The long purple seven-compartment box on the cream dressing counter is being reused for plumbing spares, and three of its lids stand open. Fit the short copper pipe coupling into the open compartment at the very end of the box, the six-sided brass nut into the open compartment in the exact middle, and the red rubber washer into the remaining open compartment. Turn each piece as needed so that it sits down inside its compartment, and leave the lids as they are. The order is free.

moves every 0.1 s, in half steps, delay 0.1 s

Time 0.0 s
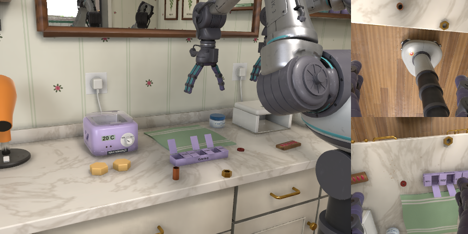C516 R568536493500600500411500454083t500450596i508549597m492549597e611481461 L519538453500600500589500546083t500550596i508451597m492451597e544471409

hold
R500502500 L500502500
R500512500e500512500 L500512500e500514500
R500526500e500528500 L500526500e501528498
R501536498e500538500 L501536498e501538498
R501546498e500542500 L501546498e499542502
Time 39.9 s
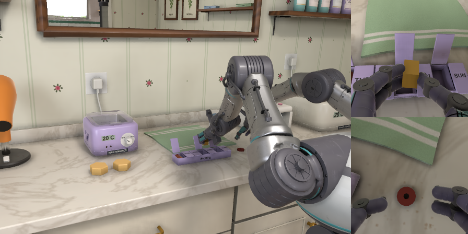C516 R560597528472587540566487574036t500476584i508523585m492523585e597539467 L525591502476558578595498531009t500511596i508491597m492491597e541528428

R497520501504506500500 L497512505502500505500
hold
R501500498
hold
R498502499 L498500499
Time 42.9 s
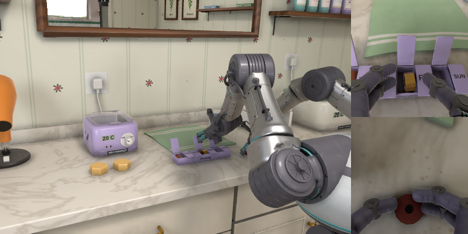C516 R563606520472587541567486573016t500484584i508508583m492515585e597535465 L526588500476557578595496532024t500518596i508483597m492483597e540525426

Rt500504498i500501501m500493498
Rt500503498
Rt500502499m500495499
R500500500t500501500i500500499m500498500
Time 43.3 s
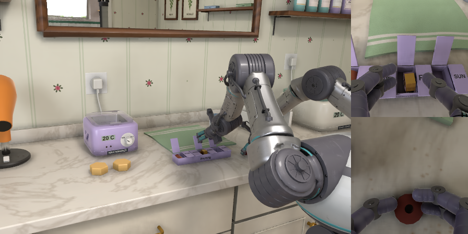C516 R563606520473587541567486573016t500484584i508508584m492514585e597535465 L526588500476557578595496532024t500518596i508483597m492483597e540525426

R500498500t500500501m500501500
Rt500499500
R500498500i500501500m500501500
R500494500t500498500m500502500
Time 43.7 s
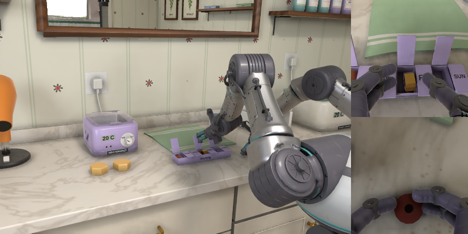C516 R563606520473587541567486573017t500483584i508508583m492515586e597535465 L526588500476557578595496532024t500518596i508483596m492483597e540525426

R501490498498500499500t500497500i500504501m500503500
R504492497486502493500t500494499i500510501m500506499
R504494497472502484500t500493499i500513501m500508499
R504498497466502478500t500496499i500511501m500505499
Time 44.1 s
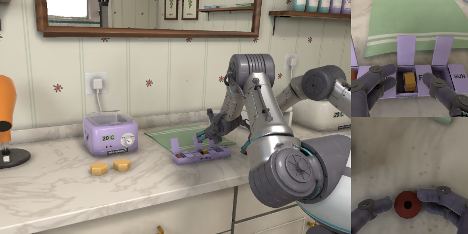C516 R564605520478592532567490574029t500478584i508516584m492521585e596536465 L526588500476557578595497532024t500518596i508483596m492483597e540525426

R504498497465504477500t500498500
R504496497465504477500
R505496496468502479500
R505498496480502487500
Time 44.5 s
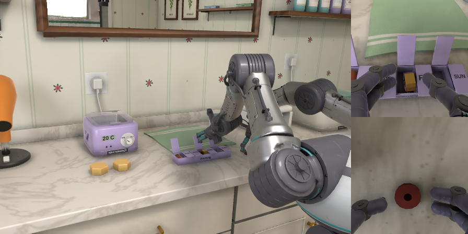C516 R565604519495600507567498574036t500476584i508522584m492523585e595549469 L526588500476557578595497532024t500518596i508483596m492483597e540525426

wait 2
R500498500
hold
R499502497498500499500
R498508495497500496500
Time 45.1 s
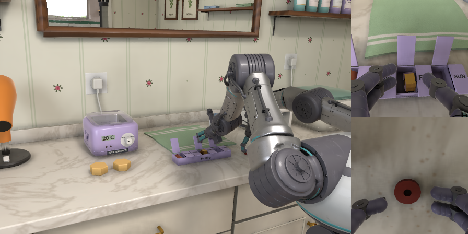C516 R565604519497600504568499573036t500476584i508523584m492523585e595552470 L526588500476557578595497532024t500518596i508483596m492483597e540525426

R499512497
R501510498
R503506499
hold
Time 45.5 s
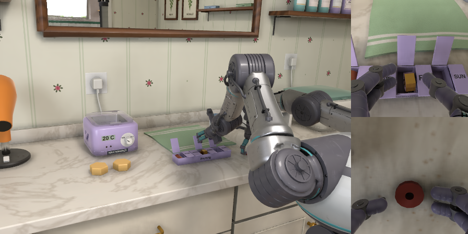C516 R566607518499600503568499573036t500476584i508523584m492523585e595553470 L526588500476557578595497532024t500518596i508483596m492483597e540525426

hold
hold
Rt500505500i500497500m500497500
Rt500507500i500493500m500493500
Ri500495500m500490500
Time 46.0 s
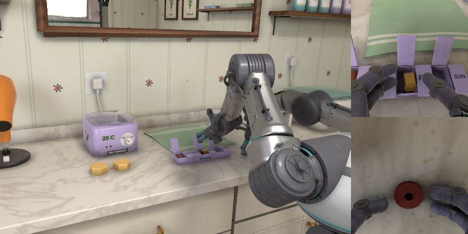C516 R566607518499600503568499573030t500479584i508520584m492521585e595553470 L526588500476557578595497532024t500518596i508483596m492483597e540525426

Rt500503500i500495500m500495500
Ri500495500m500495500
Rt500501500
Rt500502500
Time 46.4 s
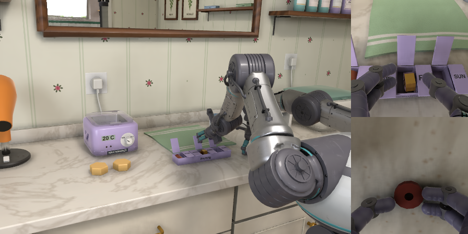C516 R566607518499600503568499573020t500482584i508515584m492514585e595553470 L526588500476557578595497532024t500518596i508483596m492483597e540525426

Rt500499500i500500501m500499500
Rt500505497i500495498m500496498
Rt500510494i500491495m500492495
Rt500513493i500488494m500489495
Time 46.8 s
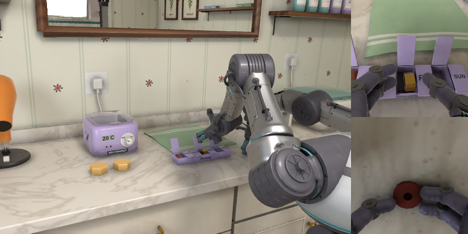C516 R566607518499600503568499573019t500483584i508514585m492512584e595553470 L526588500476557578595496532024t500518596i508483596m492483597e540525426

Rt500512494i500489495m500490496
Rt500510495i500490496m500492497
Rt500507496i500493497m500494497
Rt500506497i500494497m500495498
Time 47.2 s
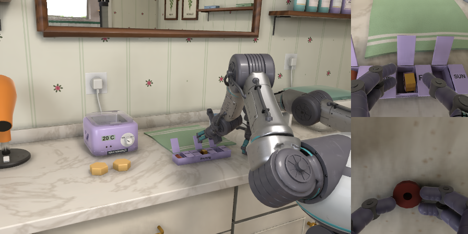C516 R566607518499600503568499573019t500483584i508514585m492512585e595553470 L526588500476557578595497532024t500518596i508483596m492483597e540525426

Rm500496498
Rt500505498i500495498
hold
Rt500504498m500497498
Ri500496498
Rm500497499
R500496500
R500492500
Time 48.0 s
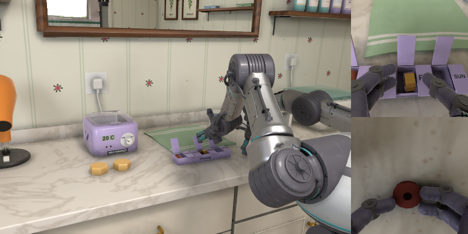C516 R566606518499600503568499573019t500483584i508514585m492512585e595553470 L526588500476557578595496532024t500518596i508483596m492483597e540525426

R500484500
R500478500
R501480498
hold
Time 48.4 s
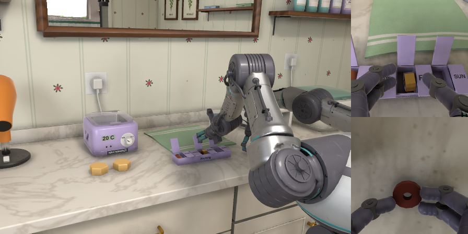C516 R566603518499600503568499573019t500483584i508514585m492512585e595551470 L526588500476557578595496532024t500518596i508483596m492483597e540525426

R500496500
hold
hold
R503466490494472517500 L513484480497502485500
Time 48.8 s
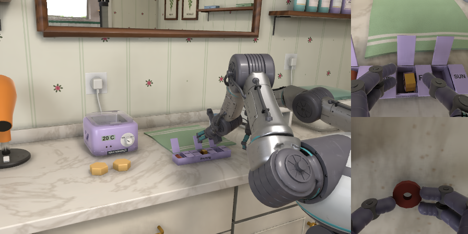C516 R566602518499600503568499573019t500483584i508514585m492512585e595551470 L526588500476557578595497532024t500518596i508483596m492483597e540525426

R503434477488444532500 L527468460494502468500
R492434462489432539500 L537458450492504460500
R479450453494432542500 L540456444489504456500
R473464448498432546500t500505498i500495498m500497498 L541454442488504453500
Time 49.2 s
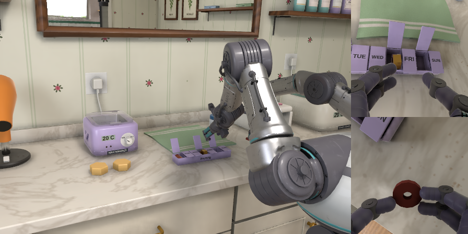C516 R563590511473596489525518595019t500483584i508514585m492511585e603536469 L533580490495566575591472531024t500518596i508483596m492483597e535516415

R470470444504434549500t500506498i500494498m500496498 L540456444488504453500
R469474443507438551500 L537466454487504455500
R468476441511440553500 L534478466486502457500
R469478443516444556500t500504498i500494497m500499500 L526500489489502465500
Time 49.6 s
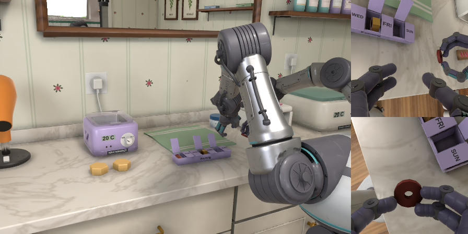C516 R556584498447581474472512595015t500484584i508514586m492508583e613530470 L542572479520570568577446533024t500518596i508483596m492483597e531510404

R468484449518448557500i500496498m500502501 L517520511491502473500
R468500466518458548500t500499501i500503501m500505502 L509524518494502481500
R473514479516472535500i500503501 L505520516496500487500
R484514487508486520500
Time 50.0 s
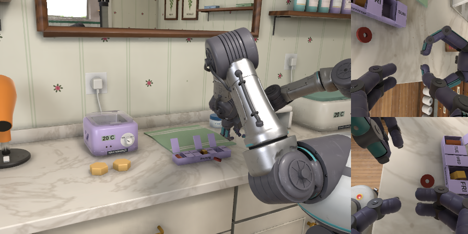C516 R550582490432565465445487583012t500487583i508511584m492510584e619532473 L545576482531570565569437535024t500518596i508483596m492483597e526514408

hold
R500500500 L500500500
R500498500500500500500
R499502502500502496500t500499500i500502500m500502500 L497498496
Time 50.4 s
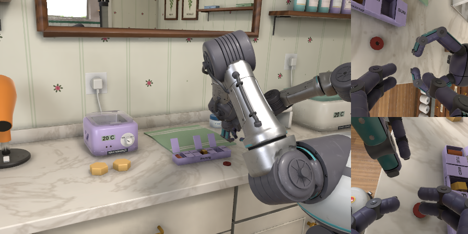C516 R548584489430561464443482580015t500486584i508512585m492513585e620535475 L545577482532569564568436536024t500518596i508483596m492483597e525515410

R500510504490518475500t500496500i500505500m500505500 L476490481
R500516509482534452500t500492500i500508500m500508500 L453482464
R497520510483544442500t500491500i500509500m500509500 L448480457
R496522512487550442500 L452480462e476490456
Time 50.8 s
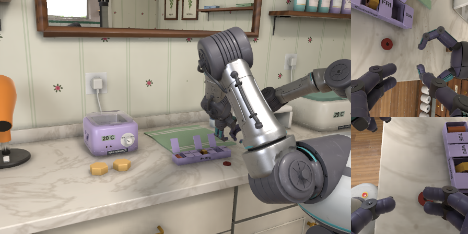C516 R548587491444577471460506592029t500479584i508519585m492519585e611532470 L537574476532569564568436536024t500518596i508483596m492483597e522513402

R496522512490554445500 L462484469
R494522511494556447500 L473490479
R493524510497558449500 L486494488
R489526508501560451500 L496498495
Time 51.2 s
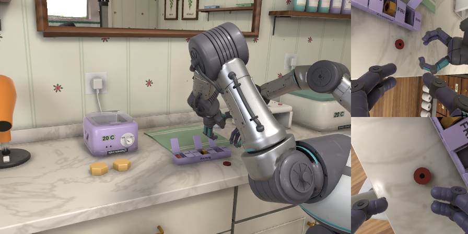C516 R548592493466593483500518598036t500476584i508523585m492523585e599531464 L531572471532569564568436536024t500518596i508483596m492483597e519512397

R484532505506560454500e448546482
R481538506510558458500e460560495
R486540506511548470500e469558500
R490536502508532480500e479548496
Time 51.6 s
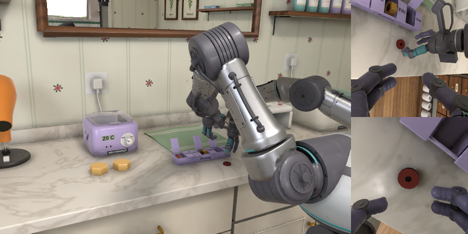C516 R544601495496600498549504587036t500476584i508523585m492523585e586544459 L531572471532570564568436536024t500518596i508483596m492483597e519512397

R496522500505518491500e489526499
hold
R503500499500500500500
hold
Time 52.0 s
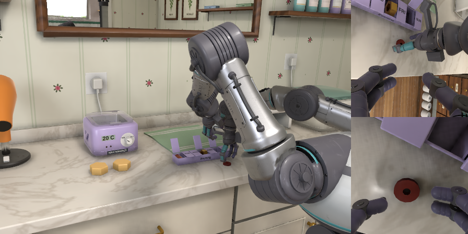C516 R544604495500600500555500583036t500476584i508523585m492523585e585547459 L531572471532570564568436536024t500518596i508483596m492483597e519512397

hold
R497508501
R496518500
R498518499
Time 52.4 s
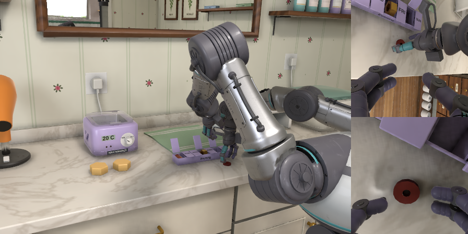C516 R544605495500600500555500583036t500476584i508523585m492523585e584548459 L531572471532569564568436536024t500518596i508483596m492483597e519512397

R500512500
Re503504506
hold
hold
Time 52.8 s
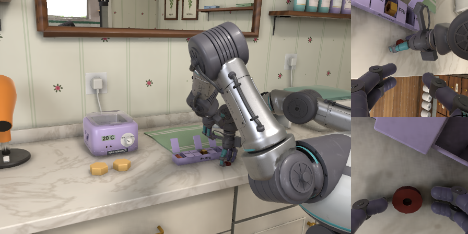C516 R544607495500600500555500583036t500476584i508523585m492523585e585550460 L531572471532570564568436536024t500518596i508483596m492483597e519512397

hold
Rt500505500i500497500m500496500
Rt500506500i500493500m500493500
Ri500490500m500490500
Rt500504500i500495500m500495500
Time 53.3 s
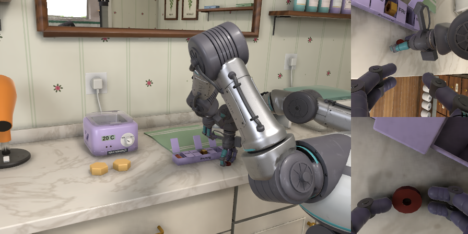C516 R544607495500600500555500583025t500481584i508517585m492517585e585550460 L531572471532570564568436536024t500518596i508483596m492483597e519512397

Rt500501500i500495500m500495500
Rt500499500
Rt500500499i500497499m500496498
Rt500501499m500497498
Rt500505499i500496499m500495499
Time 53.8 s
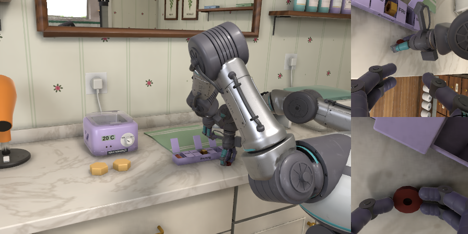C516 R544607495500600500555500583021t500481583i508513584m492513584e585550460 L531572471532570564568436536024t500518596i508483596m492483597e519512397

Rm500496499
hold
R501498498i500496498
R501494498m500495498
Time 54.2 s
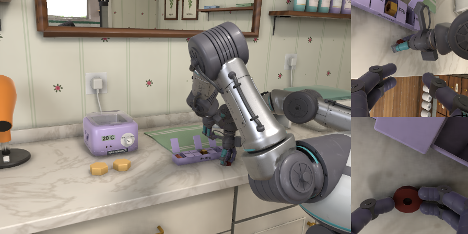C516 R544607495500600500555500583020t500482584i508513585m492513585e585549460 L531572471532570564568436536024t500518596i508483596m492483597e519512397

R500486500
R500476500t500505497i500496498e507490504
R500476500t500507497i500494498m500494498e507490504
Rt500508496m500493498
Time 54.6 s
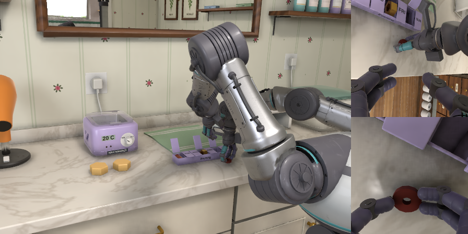C516 R544603495500600500555500583020t500482584i508512585m492513585e586547461 L531572471532570564568436536024t500518596i508483596m492483597e519512397

Rm500493497
Rt500509496i500493497m500492497
hold
R504490497496486507500t500508496i500494497m500493497
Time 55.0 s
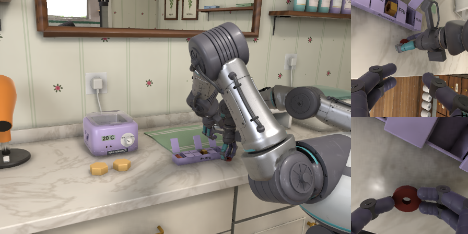C516 R544603495500600500555500583019t500481585i508512585m492512586e586547461 L531572471532570564568436536024t500518596i508483596m492483597e519512397

R511474497489462521500t500507496m500494497
R514462494487446534500t500506497i500495498
R514460494490442537500i500496498m500495498
R514460494493440539500m500496498 L512500506
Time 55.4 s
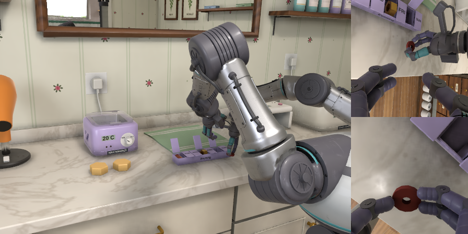C516 R546596494481597489521516596019t500481585i508512585m492512586e595538465 L531572471532569564568436536024t500518596i508483596m492483597e519512397

R513462493496442543500t500505497 L532500517
R511462492499444545500i500497499 L544504527
R511462492503446547500 L545514535501500498500
R511464492507446548500 L539520534
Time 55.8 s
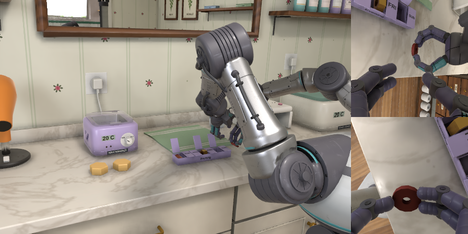C516 R548587492457587475474515595019t500481584i508512585m492512586e609534471 L539573477533569564568435535024t500518596i508483596m492483597e522513403

R510466494510450550500 L530518529
R506476492511456548500 L523514521
R497492489511462544500 L519510516
R491502491509474531500 L512506511
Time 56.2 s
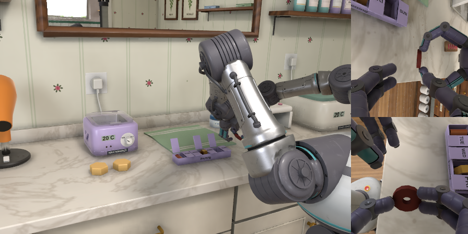C516 R549582490439570463442492581019t500481584i508512585m492513586e620539476 L544577482533569564567435535024t500518596i508483596m492483597e524515409

R496504495504490513500
hold
R500500500500500500500
hold
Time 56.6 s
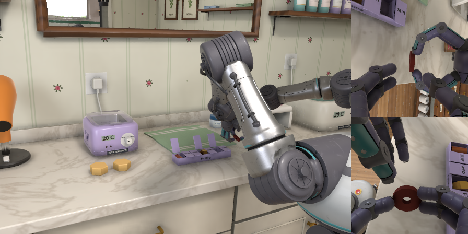C516 R548583489437567462439487578019t500481584i508512585m492513586e621540477 L545577482533569564567435535024t500518596i508483596m492483597e524516410

hold
L506506510499498497500
L512514520496494495500
L512516520
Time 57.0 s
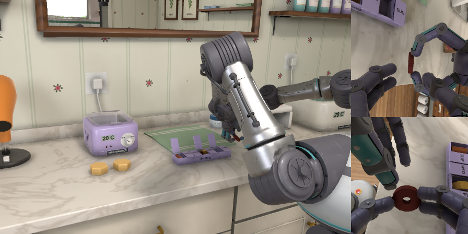C516 R548583489437567462439487578019t500481584i508512585m492513586e621540477 L546579485533569564565434538024t500518596i508483596m492483597e526517412

L508514515
L503510508
hold
hold
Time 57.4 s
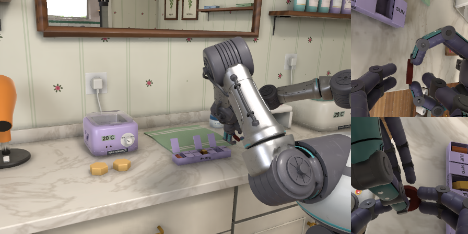C516 R548583489437567462439487578019t500481584i508512585m492513586e621540477 L547581487533570564565434538024t500518596i508483596m492483597e526518415

hold
L500500500t500496500i500503500m500504500
L502500501t500494500i500504500m500506500
L502500501i500504500
Lt500494500i500504500m500506500
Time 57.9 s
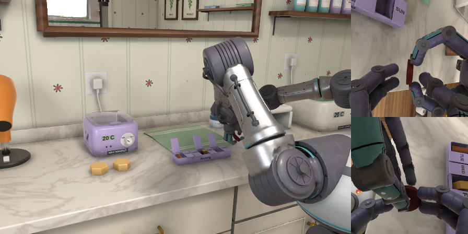C516 R548583490437567462439487578019t500481584i508512585m492513586e621540477 L547581487533570564565434538015t500513596i508486596m492487597e526519415

Lt500494500i500504500m500506500
Lt500494500i500504500m500506500
Lt500494500i500504501m500506500
Lt500494499i500504500m500506499
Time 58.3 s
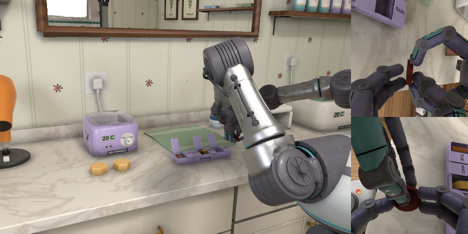C516 R548583490437567462439487578019t500481584i508512586m492513586e621540477 L547581487533570564565434538005t500507597i508490597m492493598e526519415

Lt500500499i500505500m500501499
L500500500i500506500
Rt500505498i500496497
Lt500494498i500502499m500505499
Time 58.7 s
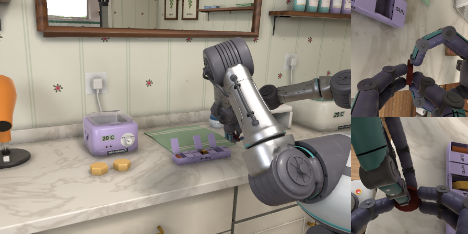C516 R548583490437567462439487578020t500481584i508512585m492513586e621540477 L547581487532570564565434538004t500508596i508494598m492493597e526519415

Rt500504498i500497498m500496498 Lt500488495i500505497m500509497
Rt500501500i500499500m500499500 Lt500484492i500508495m500512495
R501498498t500499500i500500501m500501500 Li500509495m500512494
R503498499i500501500 Li500510495
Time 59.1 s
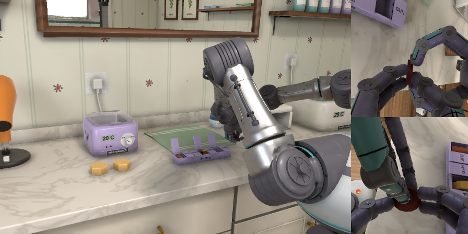C516 R548583489437567462439487578020t500481584i508512586m492513586e621540477 L547581487533570564565434538000t500505596i508494597m492494597e526519415

R504496502t500498500i500502500m500502500 Lt500487493m500513494
R506492505
R512488508t500497500i500505500m500505500
R522478514t500495499i500508499m500507499
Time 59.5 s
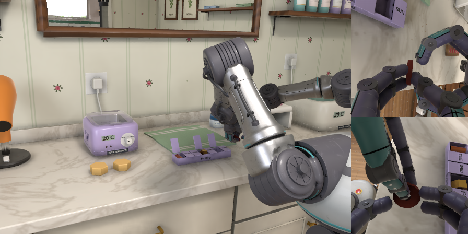C516 R549581491437567462439487578024t500479584i508514586m492515586e622540477 L547581487533570564565434538000t500505596i508494597m492494597e526519415

R531468518t500493500i500510499m500510499 L498498499498500504500
R544460523i500509499 L492486503495500522500
R557458525t500498500e541492499 L483476511490500545500
R571468523 L482490531485500560500
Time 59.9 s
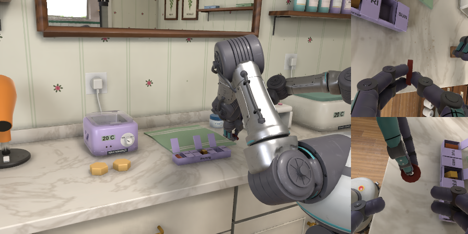C516 R559573495437567462439487578040t500473584i508525585m492524585e628537476 L545578488520577561575448541000t500505596i508494597m492494597e539515415

R576484519t500501500i500501500 L486512549481500562500e606538548
R565494513 L492520550483502554500e543548547
R552496509 L492518541486502545500e502544539
R547496509 L491518538488500541500e487546538
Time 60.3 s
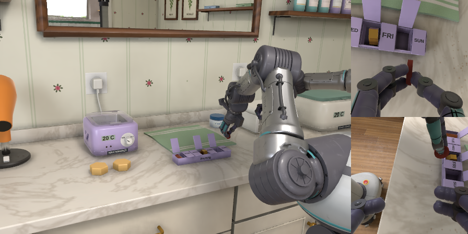C516 R573571499437567462439487578040t500474584i508526585m492525585e639537475 L542582498487585550589488543000t500505596i508494597m492494597e552524425

R545496510 L487528543487500543500e481566549
R541498508 L484542548486502545500e479590554
R535498507 L483542541488500537500e482596547
R527498505 L485532528493500523500e491582531
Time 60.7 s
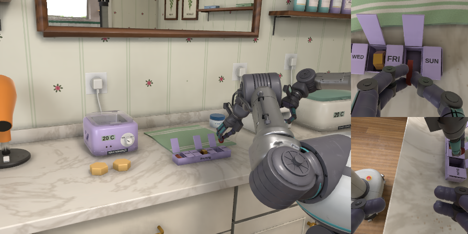C516 R582570501437567462439487578040t500474584i508526585m492525585e645538474 L539590507462583542588519543000t500505596i508494597m492494597e548541436

R515498501 L490518515496500512500e496552516
hold
L500500500
R500500500 L501500498502500501500
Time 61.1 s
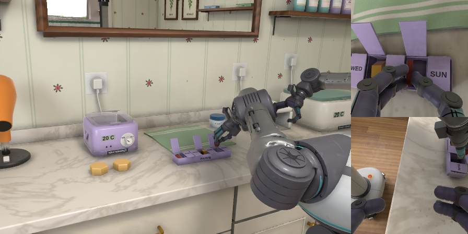C516 R584570501437567462439487578040t500474584i508526585m492525585e646538474 L538592509458581540587524543000t500505596i508494597m492494597e547548438

hold
hold
L501510503501504498500t500487494m500513493
L502520505501508498500
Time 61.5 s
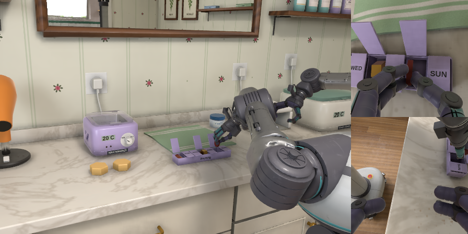C516 R584570501437567462439487578040t500474584i508526585m492525585e646538474 L538593509458581541588524542000t500506596i508494597m492494597e547548438

L500524504498508499500
L501520503e491516500
L502510501501502498500
hold
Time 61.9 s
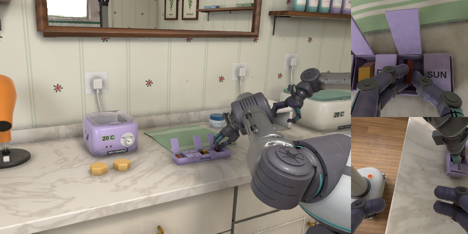C516 R584570501437567462439487578040t500474584i508526585m492525585e646538474 L538597510461582542589523538000t500506596i508494597m492495597e546550438

hold
hold
L501498498t500493497i500505498m500507497
Lt500500499i500501500m500501500
L501496498t500501500i500499500m500499500
